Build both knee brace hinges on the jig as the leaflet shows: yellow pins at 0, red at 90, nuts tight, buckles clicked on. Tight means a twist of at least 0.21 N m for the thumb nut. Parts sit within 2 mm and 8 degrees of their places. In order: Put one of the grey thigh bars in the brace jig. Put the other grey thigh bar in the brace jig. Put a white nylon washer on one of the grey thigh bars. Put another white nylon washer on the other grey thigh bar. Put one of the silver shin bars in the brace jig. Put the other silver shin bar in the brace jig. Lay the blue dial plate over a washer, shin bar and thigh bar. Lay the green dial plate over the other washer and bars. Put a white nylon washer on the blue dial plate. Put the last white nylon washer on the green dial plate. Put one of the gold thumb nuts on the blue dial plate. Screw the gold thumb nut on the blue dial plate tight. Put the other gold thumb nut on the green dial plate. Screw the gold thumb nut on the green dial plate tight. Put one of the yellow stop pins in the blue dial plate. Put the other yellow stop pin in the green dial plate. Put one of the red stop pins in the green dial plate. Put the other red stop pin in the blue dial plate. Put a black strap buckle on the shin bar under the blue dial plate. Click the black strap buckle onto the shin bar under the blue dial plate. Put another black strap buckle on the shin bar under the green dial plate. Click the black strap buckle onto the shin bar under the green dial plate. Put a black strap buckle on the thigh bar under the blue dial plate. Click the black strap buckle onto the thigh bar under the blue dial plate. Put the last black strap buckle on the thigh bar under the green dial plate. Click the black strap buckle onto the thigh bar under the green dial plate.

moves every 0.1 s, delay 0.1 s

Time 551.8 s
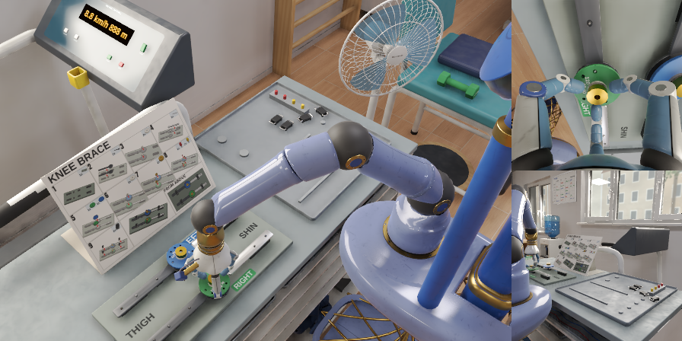C546 R476771416500600500470500595040t500472632i524514633m476513633e545669430

R500500500499449500500
R500500500500449500500
R500500500500449500500
R500500500500449500500
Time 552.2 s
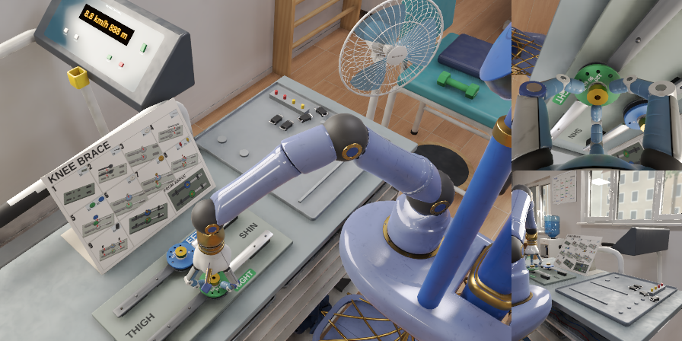C546 R476771416500600500412500547040t500472632i524514633m476513633e543669436

R500500500500448500500
R500500500500449500500
R500500500499450500500
R500500500499449500500
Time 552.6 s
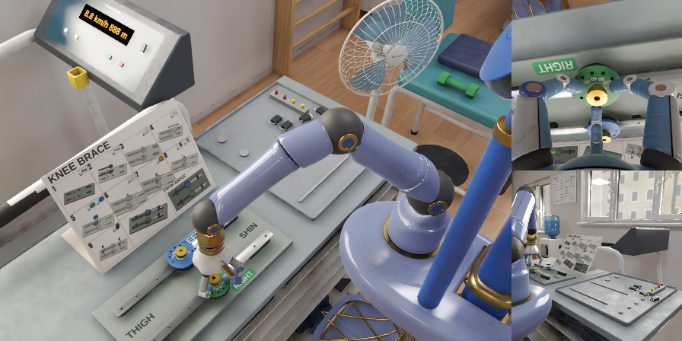C546 R475772416500600500404500472040t500472632i524514633m476513633e542670441

R500500500500450500500
R500499500500451500500
R500499500500453500500
R500500500500454500500
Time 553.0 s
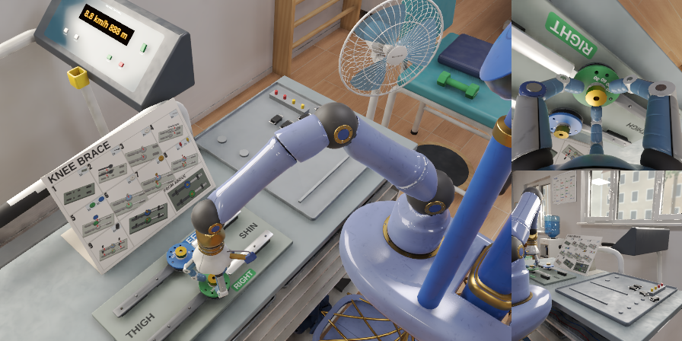C546 R474772416500600500450500413040t500472632i524514633m476513633e540671447

R500500500500455500500
R501500500500456500500
R501500500500457500500
R500500500500459500500
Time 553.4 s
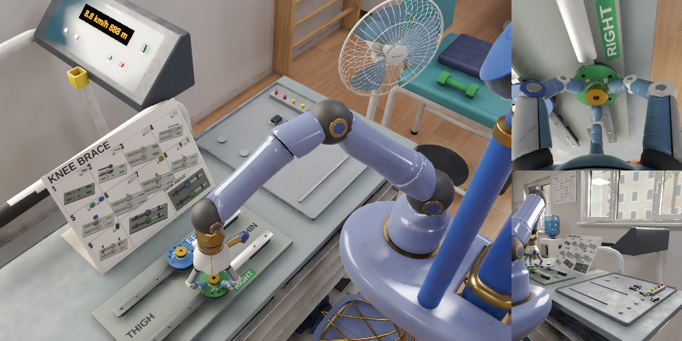C546 R474772415500600500517500401040t500472632i524514633m476513633e538673452

R500500500500461500500
R500500500500465500500
R500500500500479500500
R500500500500493500500
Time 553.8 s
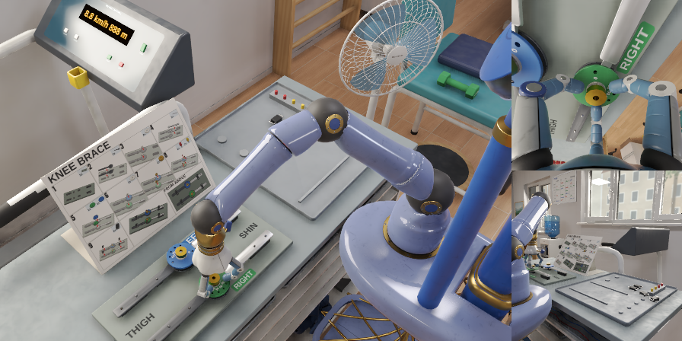C546 R474772415500600500569500427040t500472632i524514633m476513633e537675456

hold
Rt500502500i498499500m502499500
Ri497498499m503499499
Rt500502500i498499500m502499500
Rt500504500i496498500m504498500
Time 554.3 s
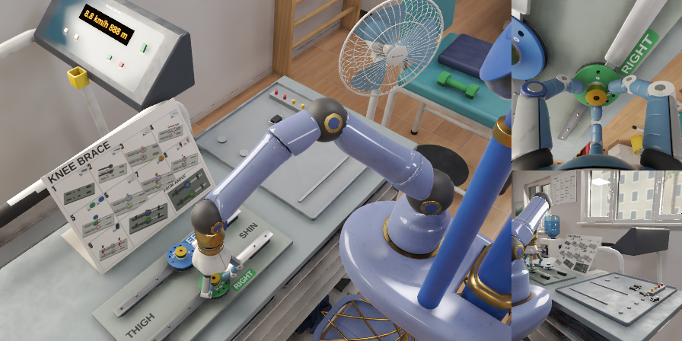C546 R474772415500600500573500432037t500473632i523513633m477513632e537676456

Ri496498500m504498500
Rt500504500i496498500m504498500
Rt500503500i496497500m504498500
Rt500503500i496497500m504498500
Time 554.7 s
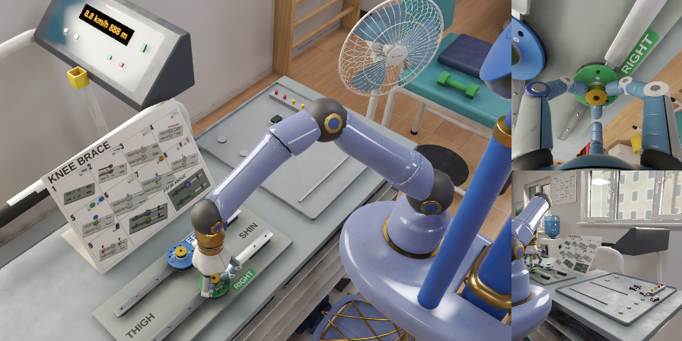C546 R474772415500600500573500432028t500478632i519511633m481511632e537676456

Rt500499500i498499499m502499499
Rt500501498i496498497m504498497
Rt500503497i494497495m506496495
Ri494497496m505497496
R500499500m505497497
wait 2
Rt500503499
hold
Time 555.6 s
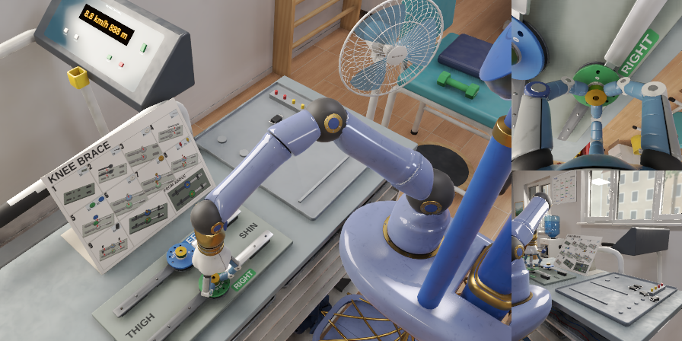C546 R474772415501600500573500432025t500478632i517510632m483510632e537676456

hold
R500499500500513500500
R500499500500526500500
R500499500500531500500
R501499500500532500500
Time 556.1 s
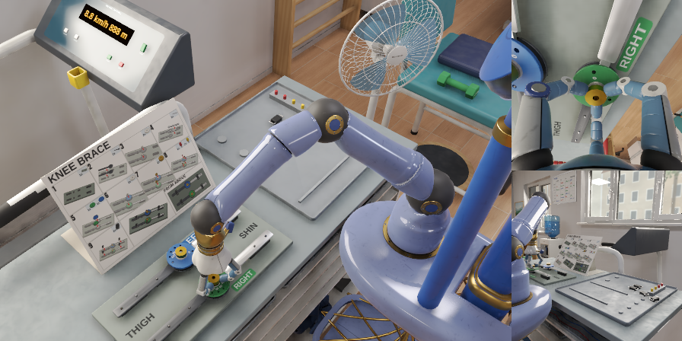C546 R474772415501600500554500416025t500478632i517510632m483510632e537675455

R501499501500534500500
R500499501500535500500
R500499500500536500500
R500499500500537500500
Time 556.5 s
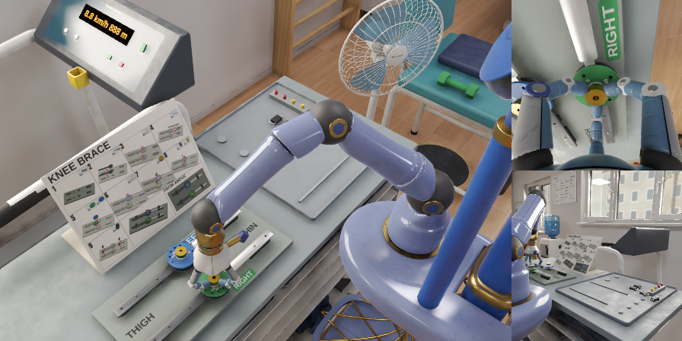C546 R474772415500600500505500400025t500478632i517510632m483510632e538673451

R500499500500538500500
R501499501500539500500
R501499500500540500500
R500498500500541500500
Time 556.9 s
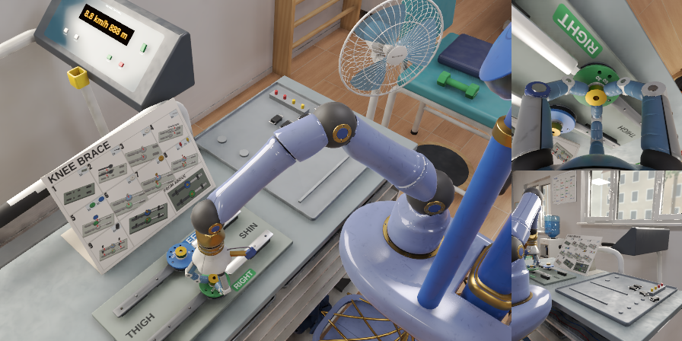C546 R474772416500600500449500414025t500478632i517510632m483510632e540671447

R500498501500542500500m505496497
R501499500500541500500
R501499500500541500500
R500499500500543500500
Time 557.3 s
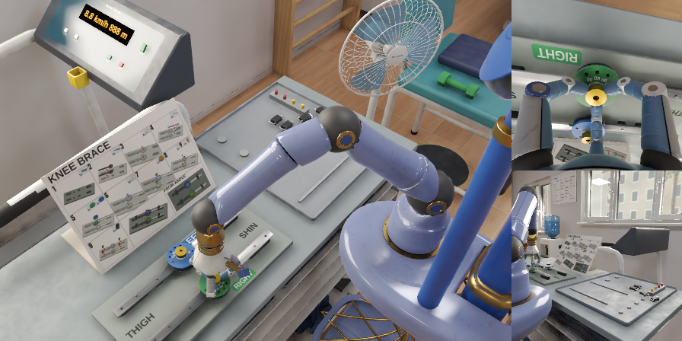C546 R475772416500600500408500461025t500478632i517510632m483510632e541670443

R500499500500543500500
R501499500500542500500
R501499500500543500500
R501499500500543500500
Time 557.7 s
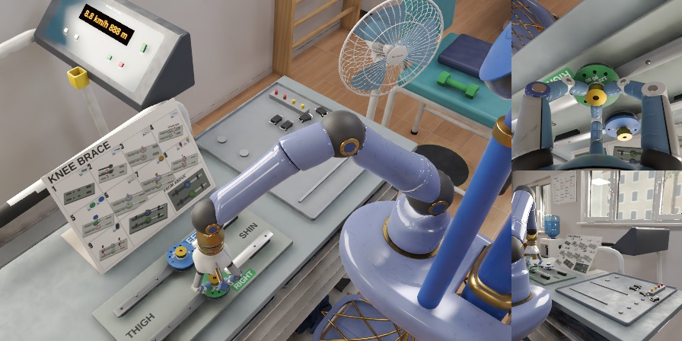C546 R475772417500600500403500525025t500478632i517510632m483510632e543670438

R501499500500543500500
R500499500500542500500
R500499500501542500500t500503498
R501499500501542500500
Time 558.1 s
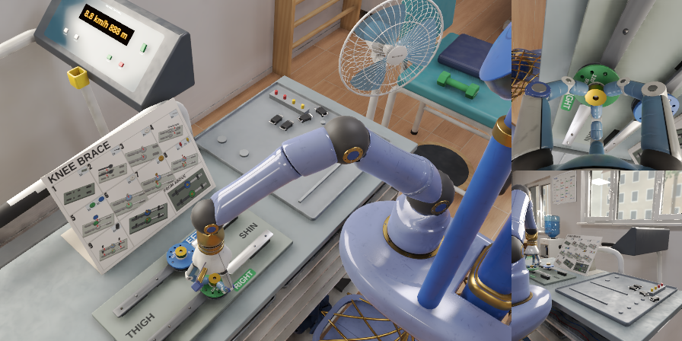C546 R476772416500600500438500578025t500478632i517510632m483510632e544669433

R501499500500542500500m505496497
R500499500500540500500
R500499500500539500500
R500499499500540500500
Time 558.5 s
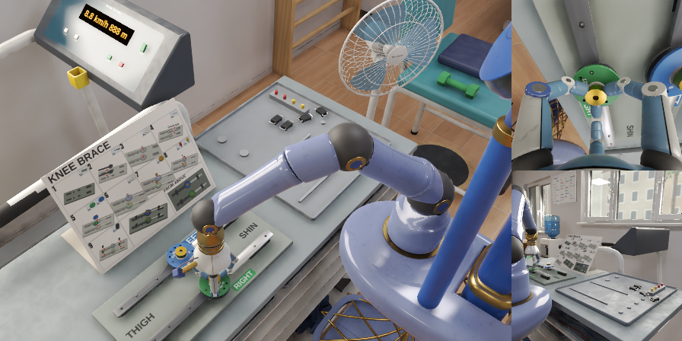C546 R476772416500600500496500600025t500478632i517510632m482510632e545670429

R500499499500539500500
R500499499500538500500
R500499500500536500500
R500499500501535500500i496497497
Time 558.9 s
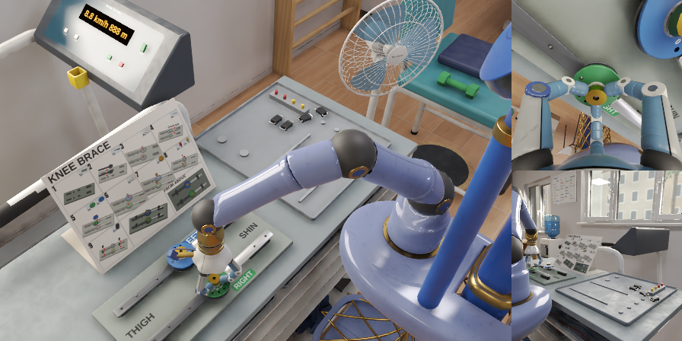C546 R476772415500600499552500585025t500478632i517510632m482510632e546670425

R500499500501535500500
R500499500500533500500
R500499500500532500500i495497497
R500499499500528500500
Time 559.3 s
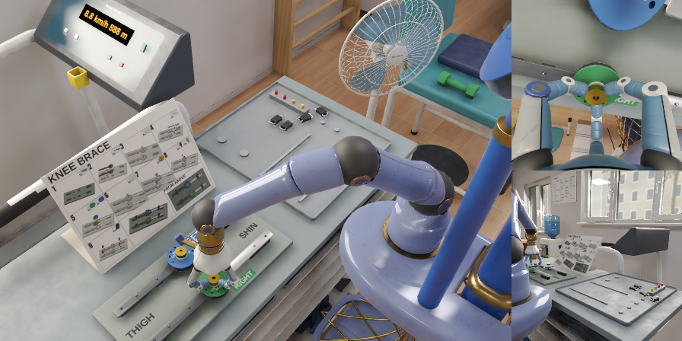C546 R476772415500600500587500549025t500478632i518510632m483510632e547671421

R500499499500517500500
R500499500
hold
hold
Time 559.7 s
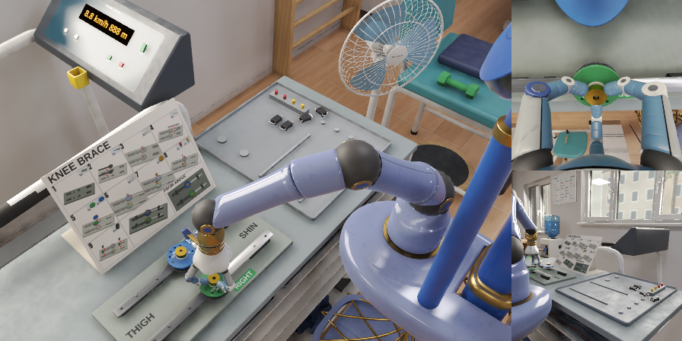C546 R475772414500600500596500529025t500478632i518509632m483510632e547672419

Rt500501499i497499499m502498498
Rt500501500i499500500m501500500
Rt500499500i501500500m499500500
Rt500498500i502501500m499501500
Rt500497499i502501499m498501499
Rt500497499i502501499m497501499
Rt500496500i504503500m495503500
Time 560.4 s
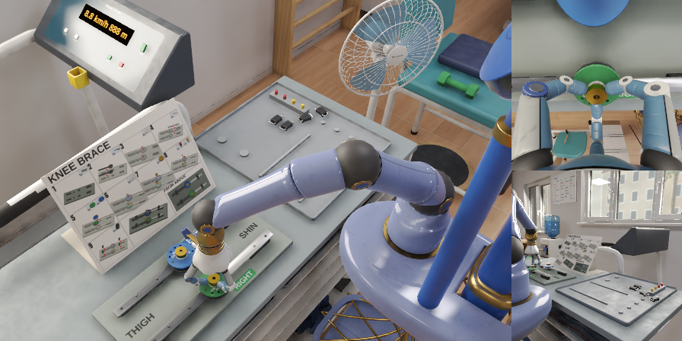C546 R475771414500600500596500529030t500475632i520511632m481511632e547672419

Rt500497501
hold
hold
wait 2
R500499500500492500500
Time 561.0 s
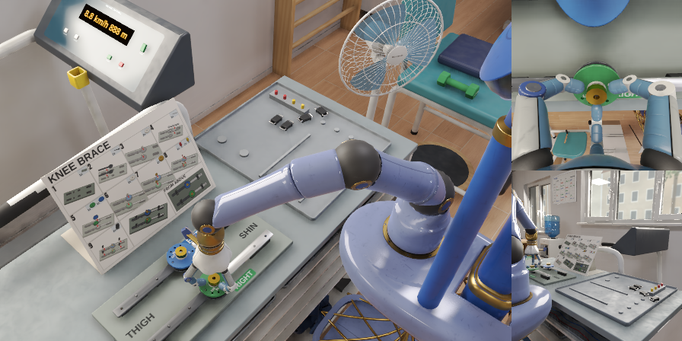C546 R475772414500600500596500529039t500472632i524514632m476514632e547672419

R500499500500477500500
R500499500500465500500
R500500500500460500500
R500500500500458500500
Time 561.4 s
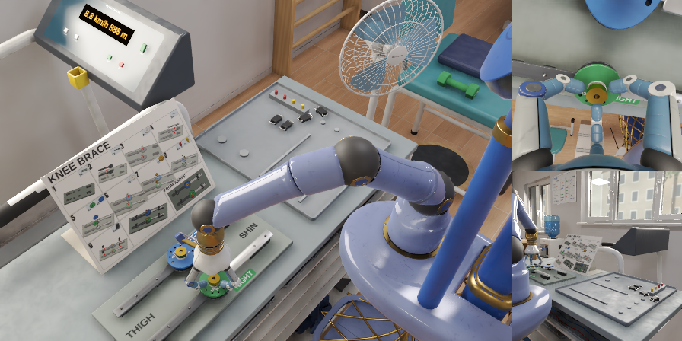C546 R476771414500600500582500557039t500472632i524514632m476514632e547671421

R500500500500457500500
R500500500500455500500
R500500500499453500500
R500499501499452500500
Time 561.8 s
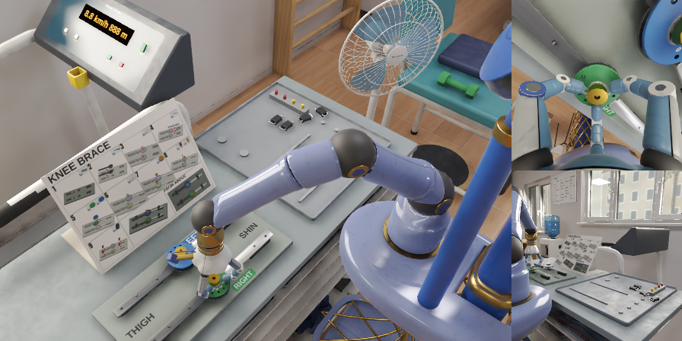C546 R476772415500600500530499595039t500472632i524514632m476514632e546670426

R501500501500451500500
R501500500500450500500
R500500500500450500500
R499500500499449500500
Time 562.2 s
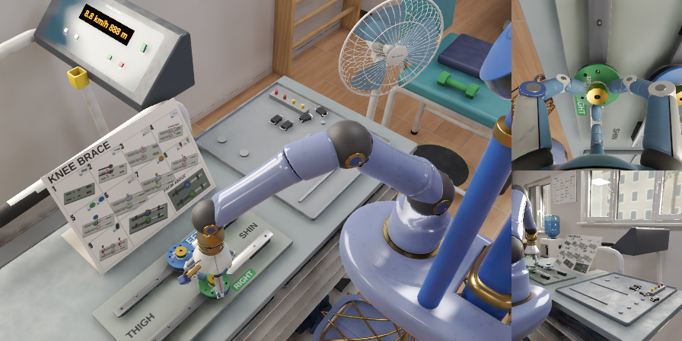C546 R476772416500600500457500590039t500472632i524514632m476514632e544669431

R500500500499448500500
R500500500500448500500
R500499500500448500500
R500500500500447500500
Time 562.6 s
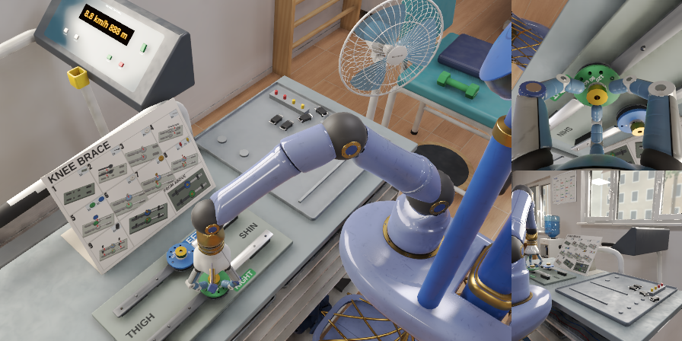C546 R475772416500600500406500533039t500472632i524514632m476514632e543669437

R500500500500447500500
R500500500500448500500
R500500500500449500500
R501500500500449500500
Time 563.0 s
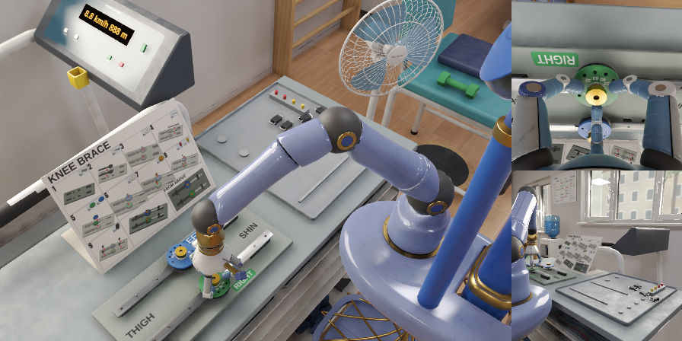C546 R474772416500600500410500456039t500472632i524514632m476514632e541670443

R501499500500450500500
R500500501500450499500
R500500501500451499500
R500500500499452500500
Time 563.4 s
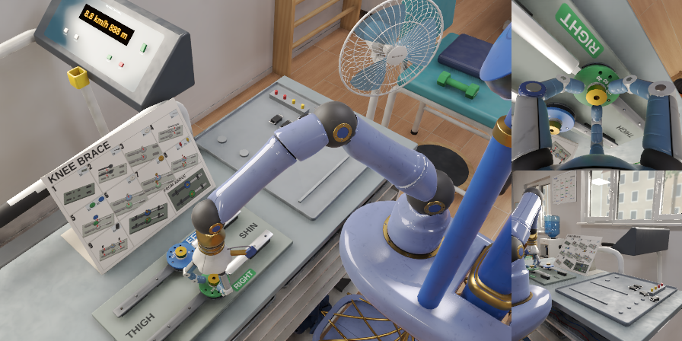C546 R474772416500600500466500406039t500472632i524514632m476514632e539672448

R501499500499454500500
R500500500500456500500
R499500500500458500500
R500500500500460500500
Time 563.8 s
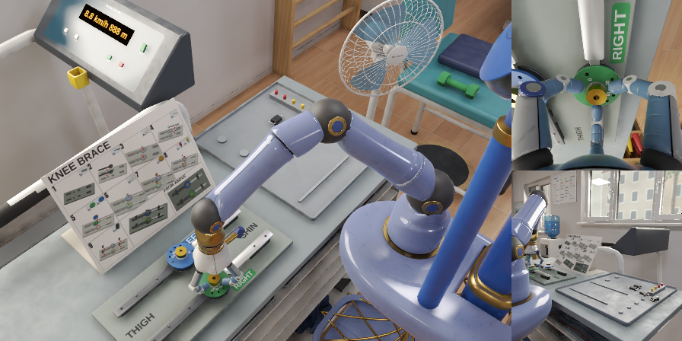C546 R474772415501600500536499407039t500472632i524514632m476514632e538674453

R501500499500461500500
R501499499500471500500
R500499500500487500500
hold
